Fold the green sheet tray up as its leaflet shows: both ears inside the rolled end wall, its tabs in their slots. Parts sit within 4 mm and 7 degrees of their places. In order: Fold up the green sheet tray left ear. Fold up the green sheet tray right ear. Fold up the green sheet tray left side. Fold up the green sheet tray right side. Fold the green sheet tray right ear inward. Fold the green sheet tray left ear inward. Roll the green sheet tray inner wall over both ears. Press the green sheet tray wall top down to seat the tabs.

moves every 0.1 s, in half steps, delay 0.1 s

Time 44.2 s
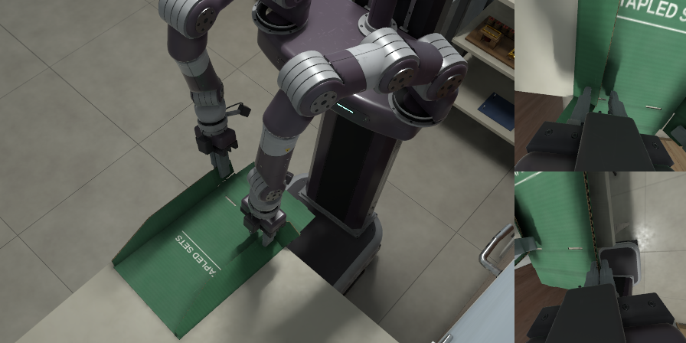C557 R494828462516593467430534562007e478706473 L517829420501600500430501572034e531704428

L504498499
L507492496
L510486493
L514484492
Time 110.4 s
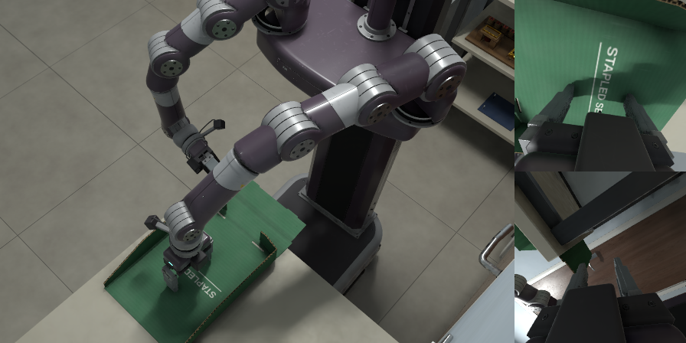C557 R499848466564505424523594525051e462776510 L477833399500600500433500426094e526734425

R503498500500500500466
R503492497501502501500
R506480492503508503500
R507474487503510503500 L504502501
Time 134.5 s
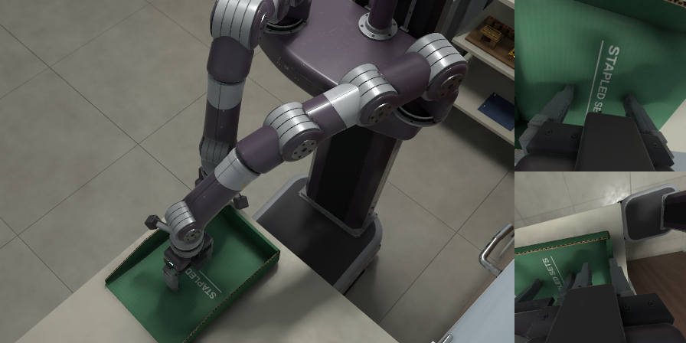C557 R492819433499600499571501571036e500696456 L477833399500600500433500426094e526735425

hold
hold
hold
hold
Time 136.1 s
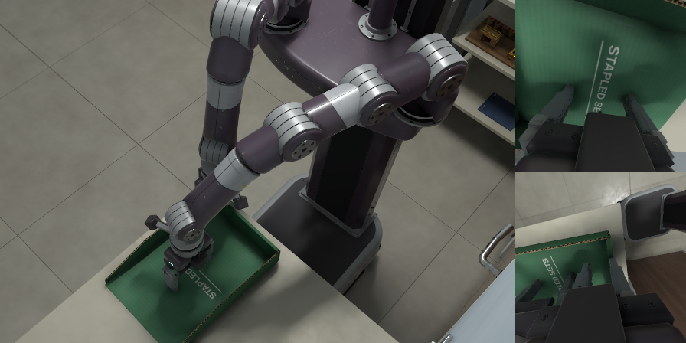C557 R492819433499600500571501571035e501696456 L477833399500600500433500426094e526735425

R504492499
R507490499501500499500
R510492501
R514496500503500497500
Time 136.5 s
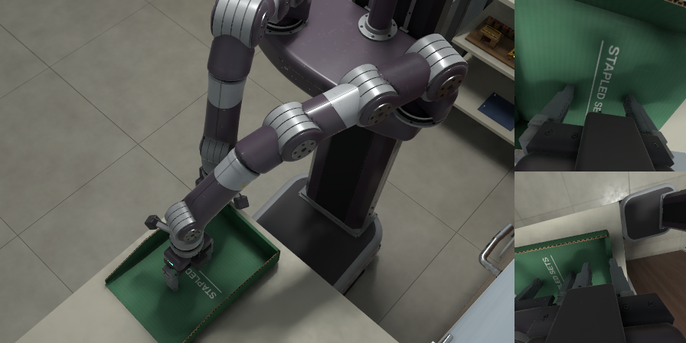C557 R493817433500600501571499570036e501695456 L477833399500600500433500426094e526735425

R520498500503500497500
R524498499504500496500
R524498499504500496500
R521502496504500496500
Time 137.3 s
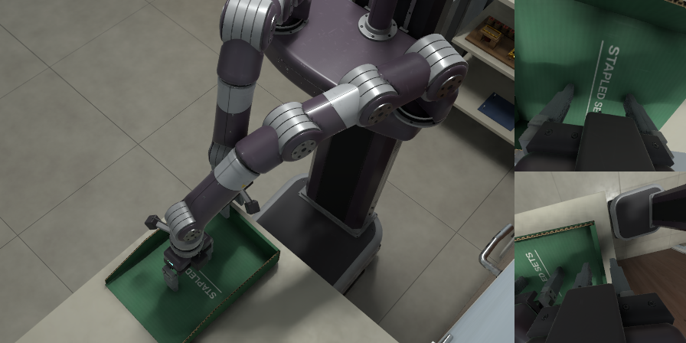C557 R500818432505600506571493570036e505697454 L477833399500600500433500426094e526735425

R511520497503500494500
R510520499
R507520499503500497500
R506518500
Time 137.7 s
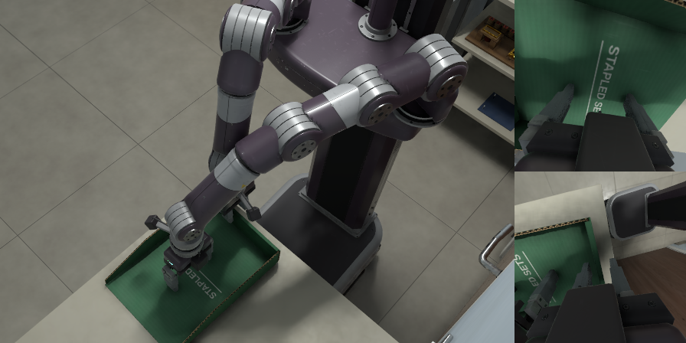C557 R502823431508599508571488570036e505702452 L477833399500600500433500426094e526735425

R504516499
R504516501
R504514501501500499500
R504512501
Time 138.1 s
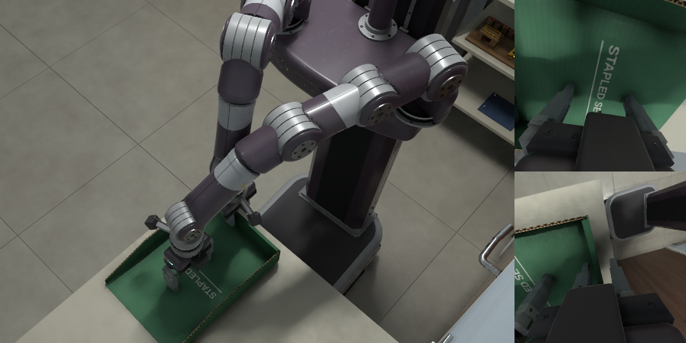C557 R503826431509599510571487570036e505705451 L477833399500600500433500426094e526735425

R504512501
R503512503
R501510501
R501506501
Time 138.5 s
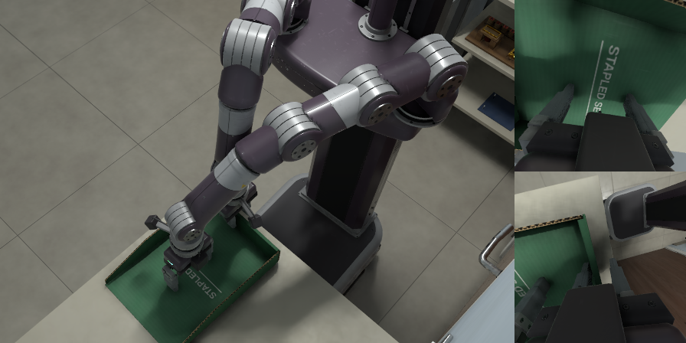C557 R504829432510599510570486570036e505708450 L477833399500600500433500426094e526735425

R503502503
R504500504
R506498503
R506498503
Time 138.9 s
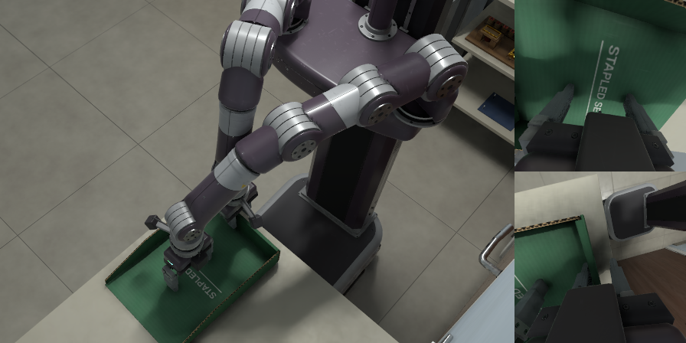C557 R504830432509599510570486570036e505708450 L477833399500600500433500426094e526735425

R506498506
R507498507
R508498509
hold
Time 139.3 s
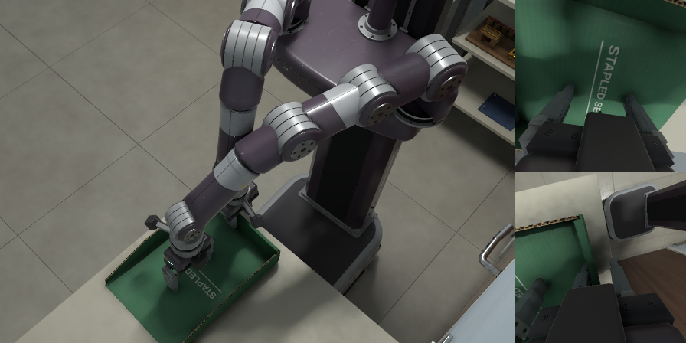C557 R504829432509599509571487570037e506707450 L477833399500600500433500426094e526734425

R507498507
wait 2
L504514501
L504516501
R507498507 L504518501
R508496509
R508494509
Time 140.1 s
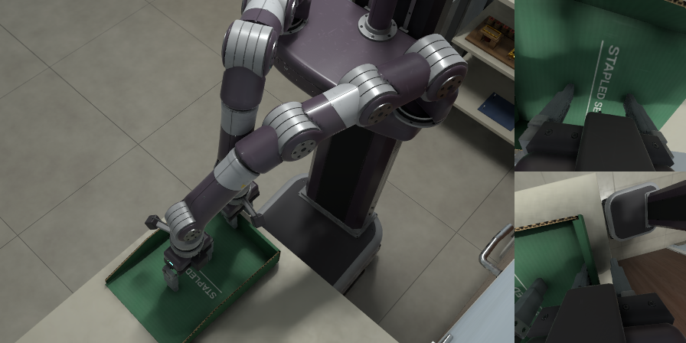C557 R505829432509599509571488570037e506707450 L477833399500600500433500426094e526734425

R507494510
R507494510
R507494510
R507494510
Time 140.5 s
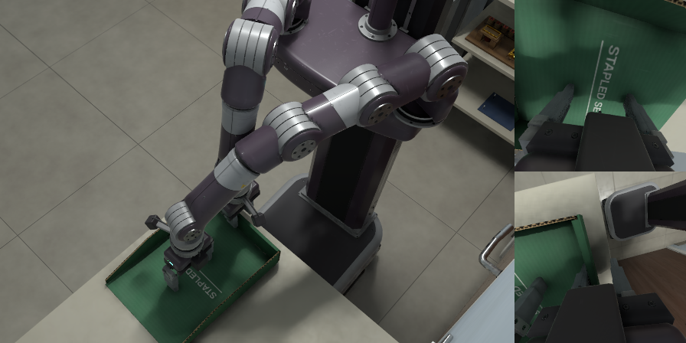C557 R505829432509599509571488570038e506706450 L477833399500600500433500426094e526734425

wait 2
R507498510
R507500510
R507504510
R507506510
R508510511
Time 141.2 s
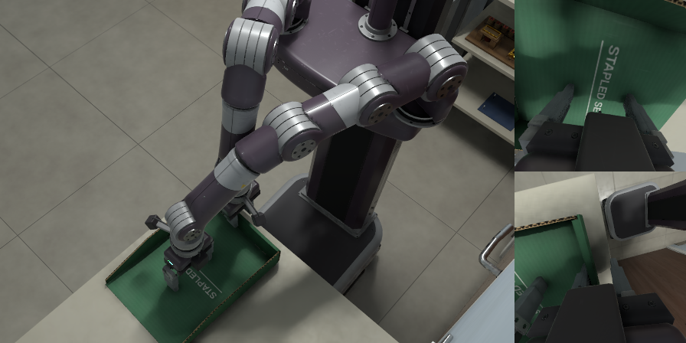C557 R505829432508599508571488570037e506706450 L477833399500600500432500426094e526734425

R508512511
R508514511
hold
hold
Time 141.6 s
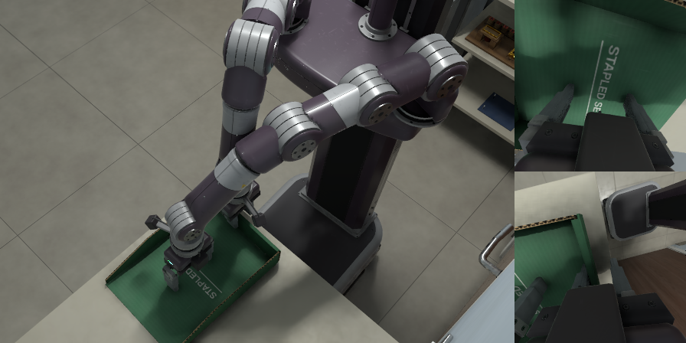C557 R505830432508599508571489570037e506707450 L477833399500600500432500426094e526734425

R507508513
hold
hold
hold
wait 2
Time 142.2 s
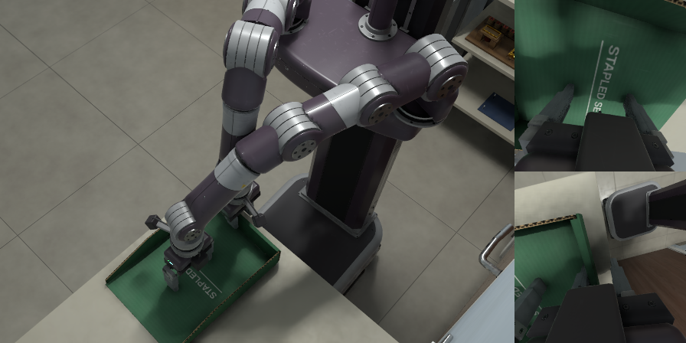C557 R505830432508599508571489570037e506707450 L477833399500600500432500426094e526735425

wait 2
R506506511
R503506508
R500506506
R499504504
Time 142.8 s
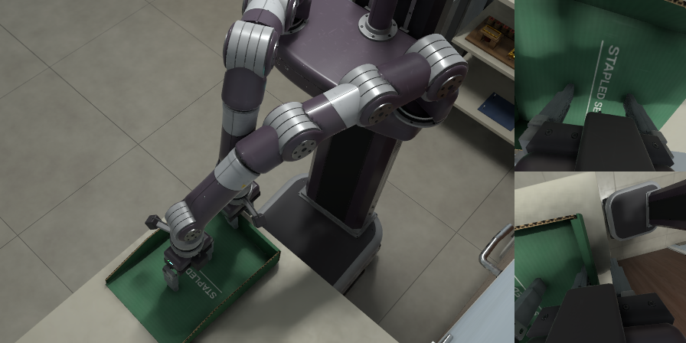C557 R505830432508599508571488570037e506708450 L477833399500600500432500426094e526735425

R496502501
R496502499
R496500496
R496500496
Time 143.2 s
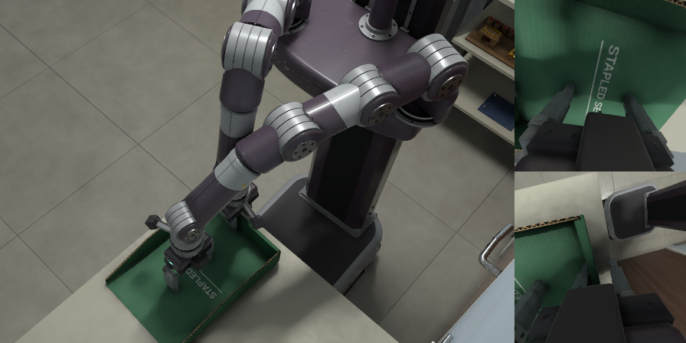C557 R504831432509599510570486570036e505709450 L477833399500600500432500426094e526735425

R497500497
R499500499
hold
hold
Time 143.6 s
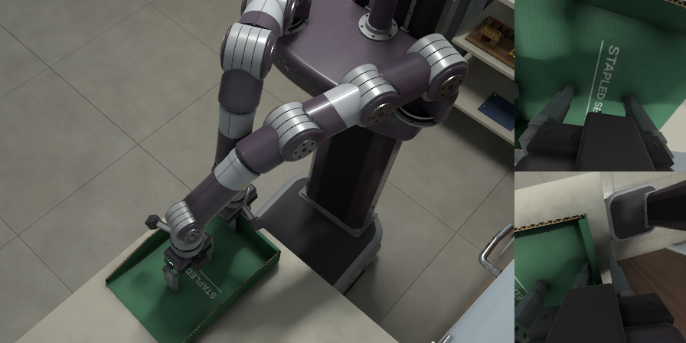C557 R504831431509599510571486570036e505709450 L477833399500600500432500426094e526735425

R499496501
R499490501
R497486500499500501500
R497484500
R497482500499500501500
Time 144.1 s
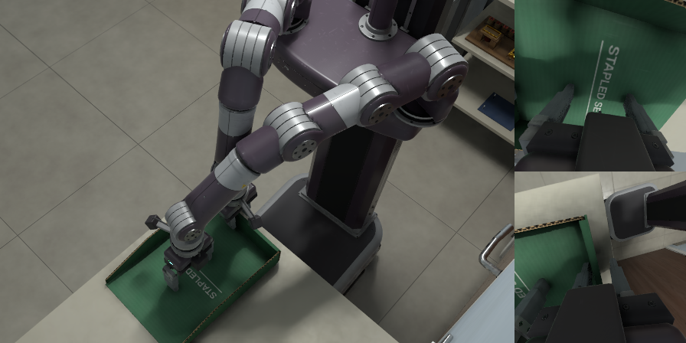C557 R504829431509599510571487570036e505707450 L477833399500600500432500426094e526735425

R496482501
R493482501499500501500
R493482501
R493480504497500503500
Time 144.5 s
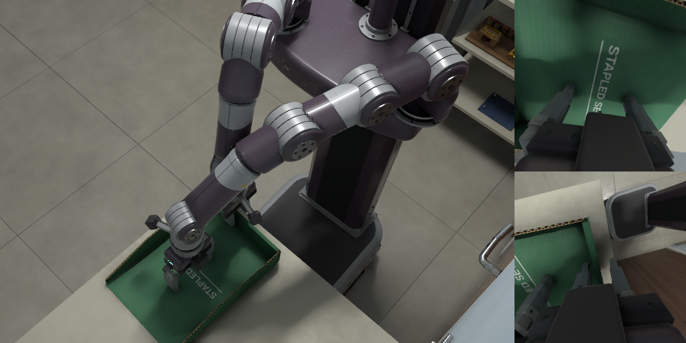C557 R503825432508599508571488570036e505704451 L477833399500600500432500426094e526735425

R492480503
R492478503497500503500
R490476504497500503500
R487478504497500503500
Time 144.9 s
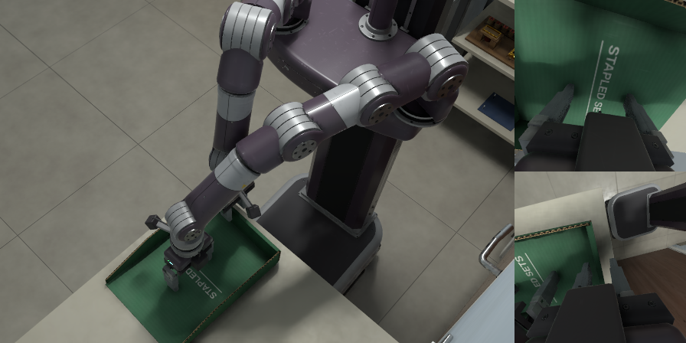C557 R501820432506600506571491570036e504698454 L477833399500600500432500426094e526735425

R487482504497500503500
R487488504497500503500
R487492501497500503500
R486496500499500504500
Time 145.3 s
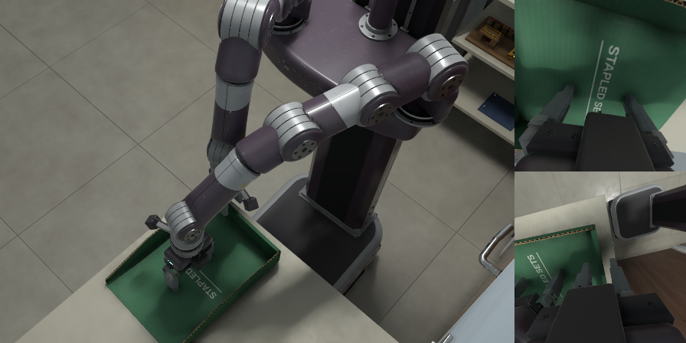C557 R498817433504600504571494570036e503695456 L477833399500600500432500426094e526735425

R482498499497500506500
R482500499496500504500
R483502497
R483502497497500503500
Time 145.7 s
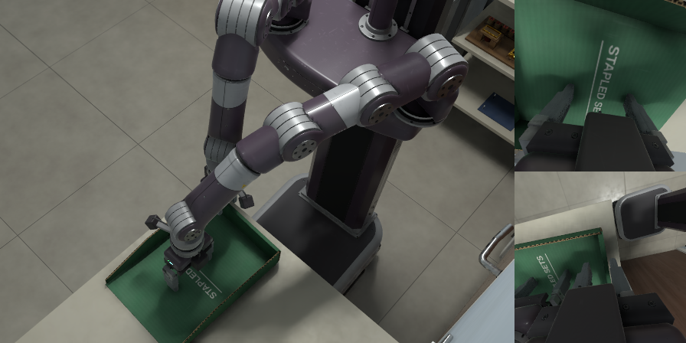C557 R495817433501600502571498570036e502695456 L477833399500600500432500426094e526735425

R484502496
R492504497
R499504499
R500506500
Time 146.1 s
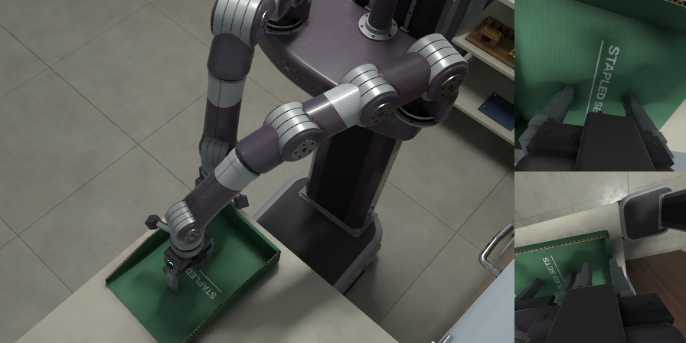C557 R492818433500600500571499570036e501696456 L477833399500600500432500426094e526735425

R500506500
R499508499
R499508499
R500508500
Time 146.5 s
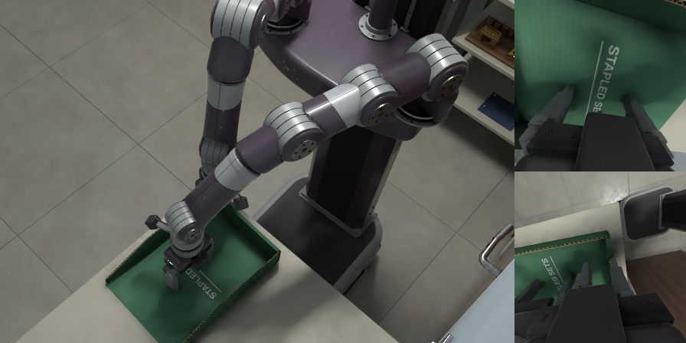C557 R492819432500600500571500570036e500697456 L477833399500600500432500426094e526735425

R500510500
R500514500
R500516500
R500518500
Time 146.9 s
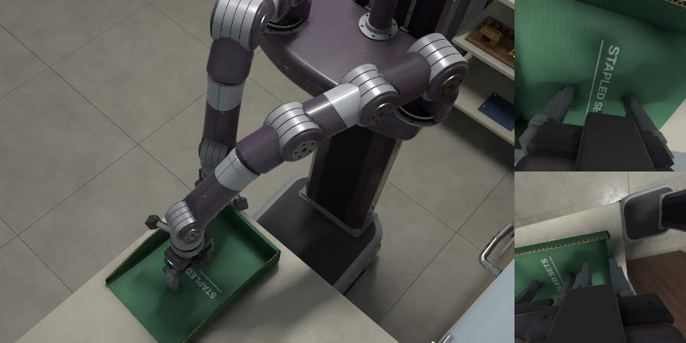C557 R492819432501600501571499570036e500697456 L477833399500600500432500426094e526735425

R500518500
hold
hold
hold
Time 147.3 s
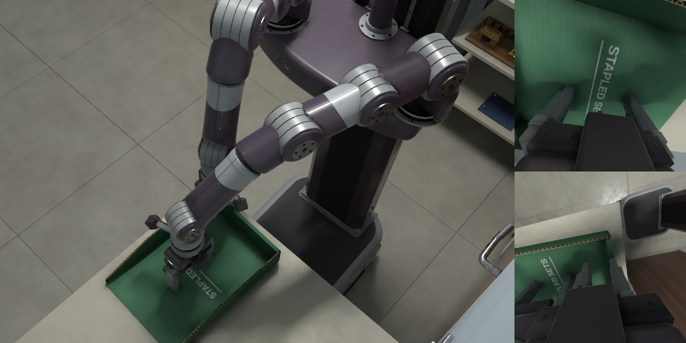C557 R492819432501600501571499570036e500697455 L477833399500600500432500426094e526735425

R499514499
R499508499
R500500500
R500494500
R501490499
R501486499499500501500
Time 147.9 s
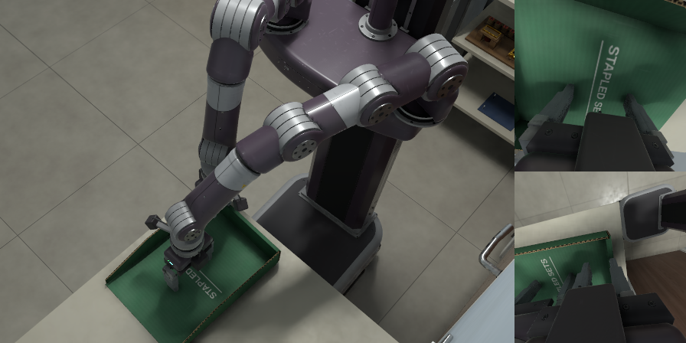C557 R492819432501600501571499570036e500697456 L477833399500600500432500426094e526735425

hold
hold
hold
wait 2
R496490504500500500540 L504508501
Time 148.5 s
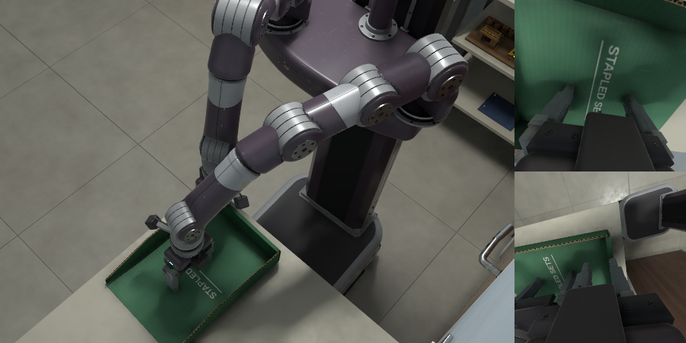C557 R492817432500600500571500570036e501695456 L477833399500600500432500426094e526735425

R489482508500500500540 L504496501
R486476511500500500540 L504482501
R486472517500500500519 L506468500
R484472521 L504458499
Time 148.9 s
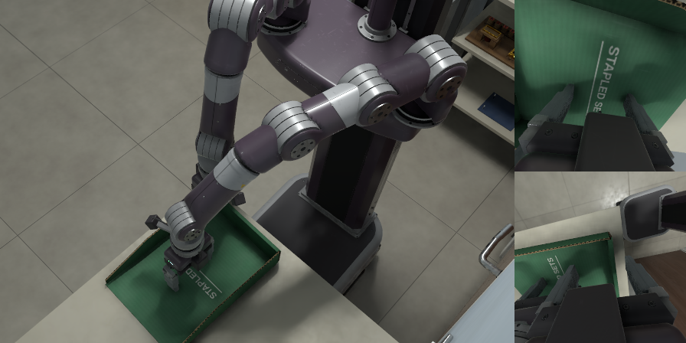C557 R490814433500600500571500570090e500692458 L477832399500600500432500426094e526732425

R480474523 L507456499
R474476525 L508456497
R470478527 L511458494
R469478531 L517458492
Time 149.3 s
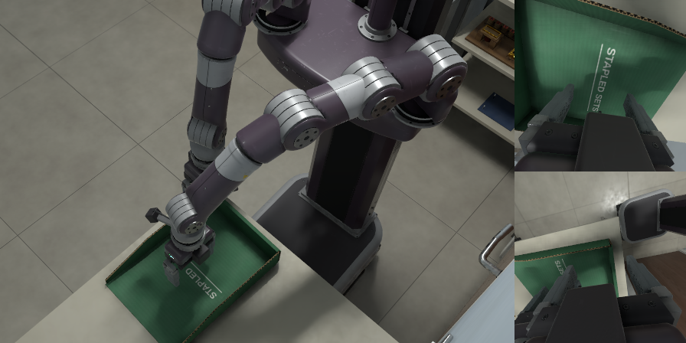C557 R486809438500600500571500570094e497687463 L478823398500600500432500426094e527723425

R467478532 L523458489
R465480535 L527458484
R462480535 L531460480
R462484535 L534462477
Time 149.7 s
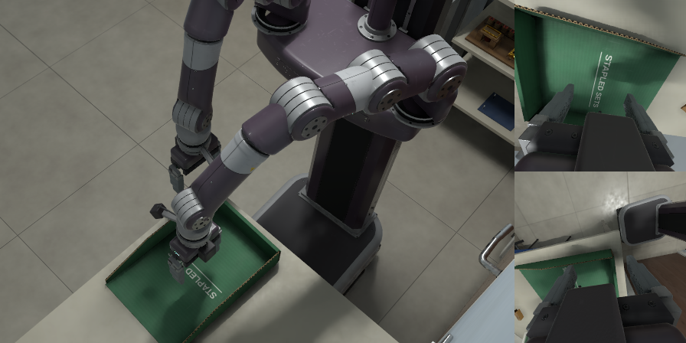C557 R478804444500600500571500570094e492683468 L482815395500600500432500426094e529714423

R463484534 L535464476
R463486534 L533468476
R462488535 L534472475
R463490534 L534476475
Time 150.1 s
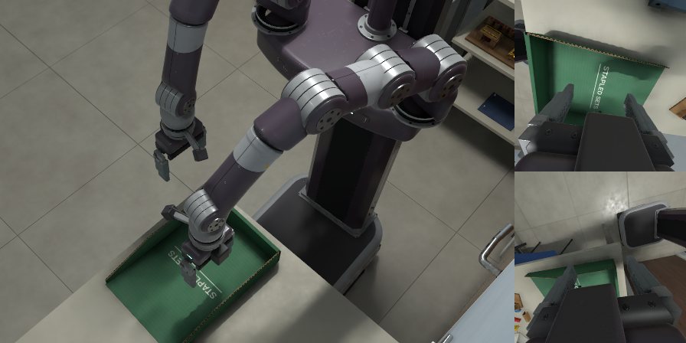C557 R470801451500600500571500570094e487680474 L489807390500600500432500426094e533706421

R466490534 L534478475
R469490531 L534482477
R472492528 L534484477
R474494525 L533486479
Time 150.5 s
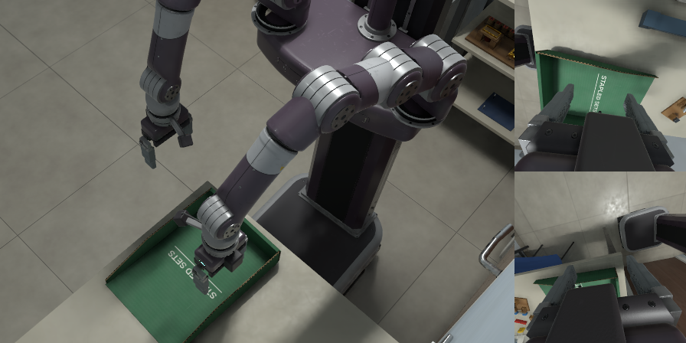C557 R462799458500600500571500570094e482678481 L496803384500600500432500426094e539700417

R476496524 L531490477
R477496523 L528492480
R482496518 L524492484
R490496513 L516494490
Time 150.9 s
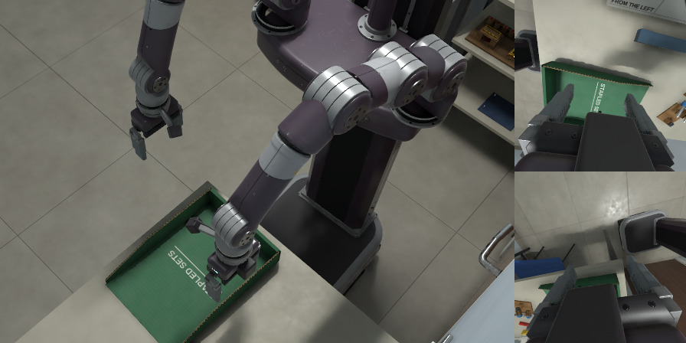C557 R457799463500600500571500570094e479678484 L502801380500600500432500426094e542698415

hold
hold
hold
hold
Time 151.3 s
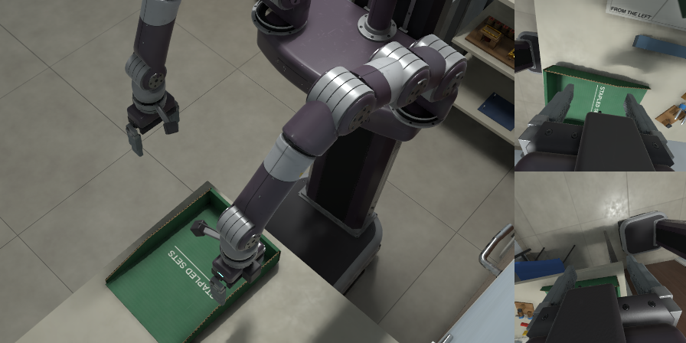C557 R456798464500600500571500570094e479678484 L503801379500600500433500426094e542698414

hold
hold
R503498500
hold
